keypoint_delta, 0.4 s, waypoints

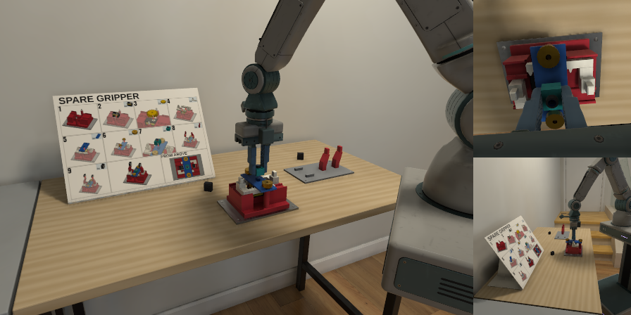R 56 308 758, 0 100 0, 90 0 43, 22. Base. Camera 415, 0 34 94, 100 -1 0

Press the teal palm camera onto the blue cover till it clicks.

R500512498519499510480499492 B500500500
